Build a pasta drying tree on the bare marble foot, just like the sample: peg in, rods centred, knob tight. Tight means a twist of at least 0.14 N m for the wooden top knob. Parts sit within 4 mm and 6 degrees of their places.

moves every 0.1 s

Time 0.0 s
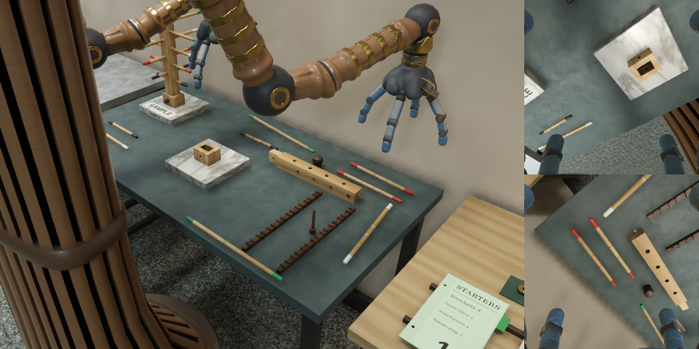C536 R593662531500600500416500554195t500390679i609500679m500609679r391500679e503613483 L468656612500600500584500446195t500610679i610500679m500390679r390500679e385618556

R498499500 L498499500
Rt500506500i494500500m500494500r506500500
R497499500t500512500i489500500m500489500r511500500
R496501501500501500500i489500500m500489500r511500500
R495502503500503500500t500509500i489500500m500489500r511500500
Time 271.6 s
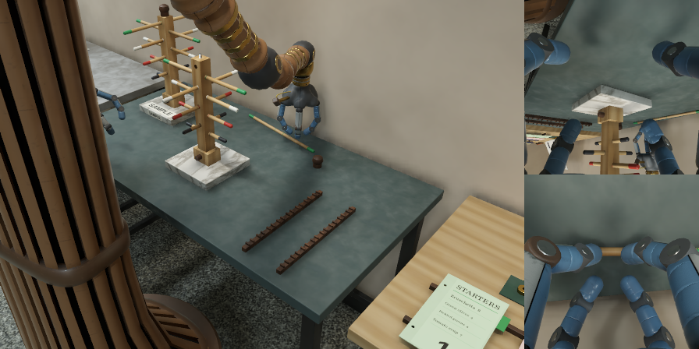C536 R534717626500600500509500600037t500472679i528500679m500528679r472500679e499620531 L372700598554584494449539577119t500570679i570500679m500430679r431500679e269608528

hold
hold
hold
R500500498t500505500i496500500m500495500r504500500
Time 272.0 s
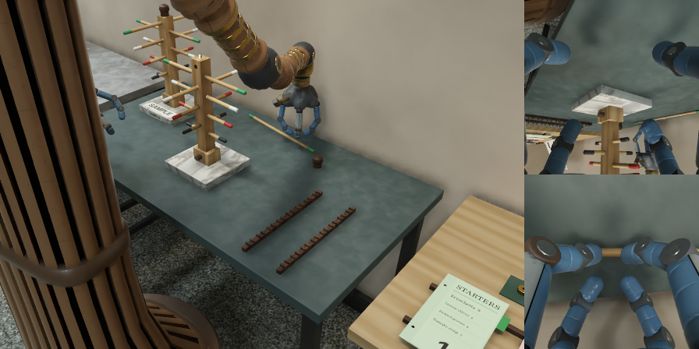C536 R534717626500600500509500600037t500472679i527500679m500528679r472500679e499620531 L372700598554584493449539577119t500570679i570500679m500430679r431500679e269608528

R500501498i495500500
R501503498r505500500
R501505498t500503499i496500499m500495498r504500499
R500507498t500506497i491500496m500491495r508500496
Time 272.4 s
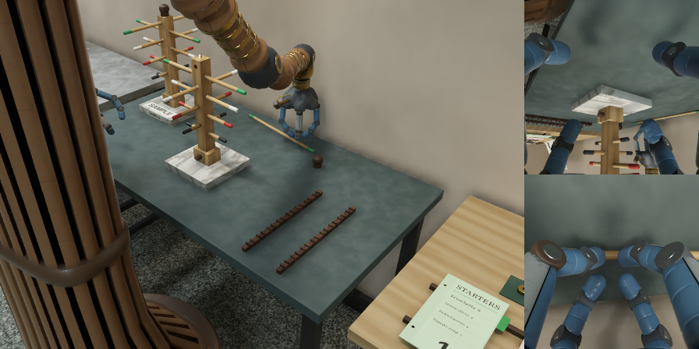C536 R534719625500600500509500600025t500477679i522500679m500522679r477500678e499620531 L372700598554584493449539577119t500570679i570500679m500430679r431500679e269608528

R499509498t500501500i500499500m500499500r501500500
R499508498t500499501i502500501m500502501r499500501
R499507498
R499505498
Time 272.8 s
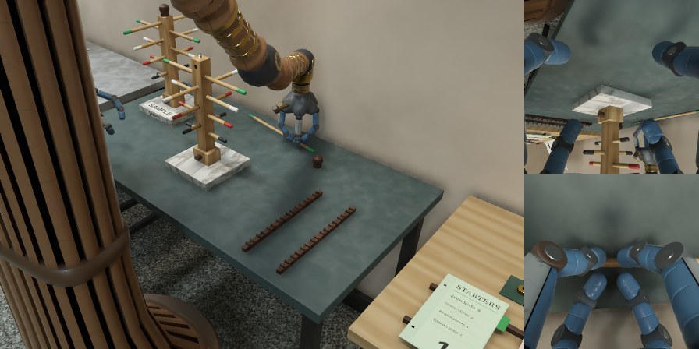C536 R534723625500600500509500600025t500478679i522500679m500522679r478500678e499619532 L372700598554584493449539577119t500570679i570500679m500430679r431500679e269608528

R500504498
R500503498
R500503499
R500502499
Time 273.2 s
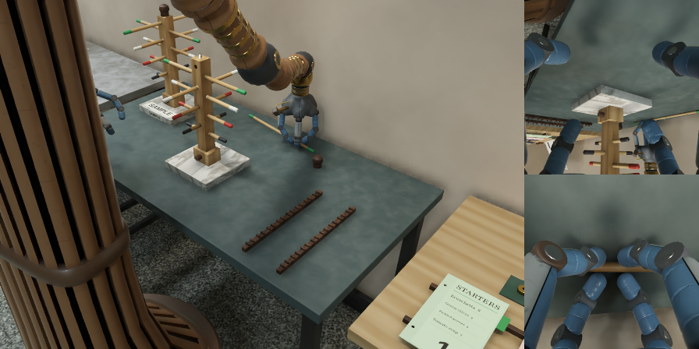C536 R534725625500600500509500600025t500478679i523500679m500523679r478500679e499618533 L372700598554584494449539577119t500570679i570500679m500430679r431500679e269608528

R500501498
R500501498
hold
hold
Rt500503500i497500500m500498500r502500500
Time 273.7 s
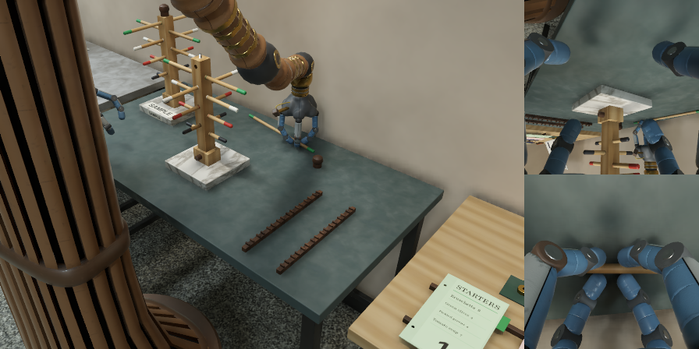C536 R534726625500600500509500600025t500478679i523500679m500523679r478500679e498618534 L372700598554584494449539577119t500570679i570500679m500430679r431500679e269608528

R501501498t500505500i495500500m500492500r508500500
Rm500490500r510500500
R500501498t500505500i495500500m500495500r505500500
Rt500502498i497500498m500498498r502500498
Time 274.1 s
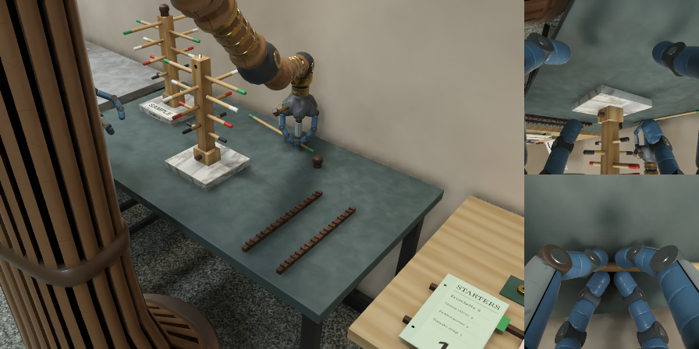C536 R534725625500600500509500600016t500481680i519500680m500517680r483500680e499618534 L372700598554584494449539577119t500570679i570500679m500430679r431500679e269608528

Rt500506496i492501495m500494495r506500495
Rm501493495r506499495
R500500499i495501498r506498497
hold
R500500498
R500501498i496502498m503496498r504496498
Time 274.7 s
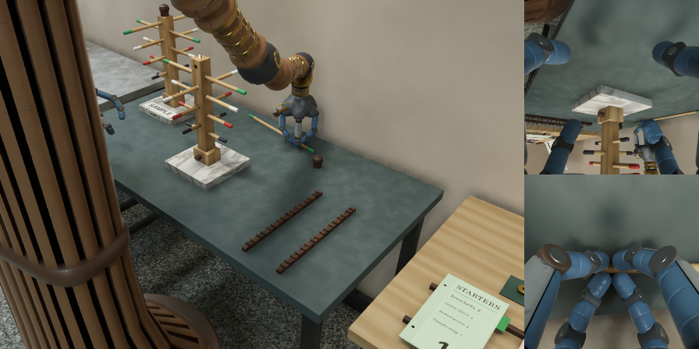C536 R534726625500600500509500600013t500483678i516499678m499516677r484501678e499618534 L372700598554584494449539577119t500570679i570500679m500430679r431500679e269608528

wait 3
R500500498
Ri496503498m504496498r504495498
R499497498
R499495498
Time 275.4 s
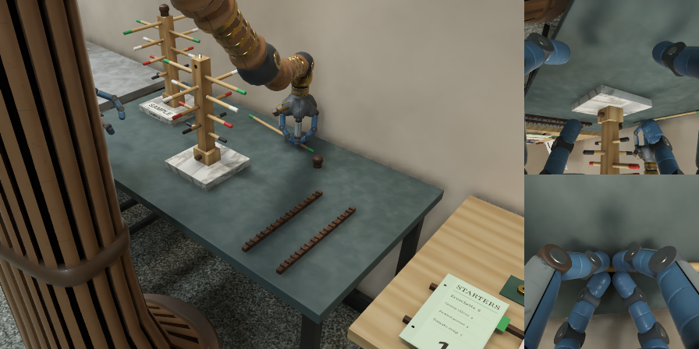C536 R534725625500600500509500600011t500484677i516499677m500515677r485500677e498618533 L372700598554584493449539577119t500570679i570500679m500430679r431500679e269608528

R500493498
R500492498t500503499i495503497m503495498r505497497
R500492498i494503497m504494497r507497497
R501494498t500504498i493503496m504492496r508497496
